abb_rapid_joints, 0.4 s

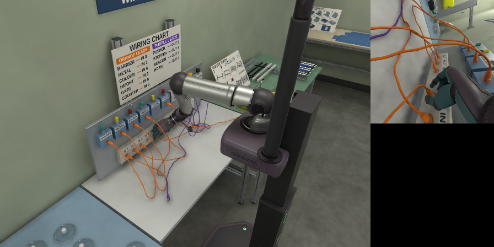R joints -13 87 -37 82 -54 -78 -10, 625 24 80, 60 10 -79, 1 99 14, 12, tips 15 28 125, 15 65 126, 7 43 73, -10 40 65, -21 39 59. Torso joints 930. Base. Camera -251 930 1055, 49 -66 -58, -81 -59 0
MoveAbsJ [-12.8,87.3,-37.1,81.8,-53.8,-77.9,-10.1], vmax, fine, tool0;
g_MoveTo 11.6;
Set_thumb [15.5,27.5,124.7];
Set_index [15.1,65.2,125.5];
Set_middle [6.7,43.0,73.1];
Set_ring [-9.6,40.2,65.4];
Set_little [-21.0,39.1,58.8];
Set_torso [929.9];
Set_base [0.0,0.0,0.0];

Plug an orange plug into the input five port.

g_MoveTo 2.9;
Set_thumb [15.5,32.3,124.9];
Set_index [16.1,57.3,125.6];
Set_middle [6.6,43.4,74.3];
Set_ring [-9.6,40.2,66.4];
Set_little [-20.9,39.0,59.5];
Set_base [0.2,-0.1,0.0];
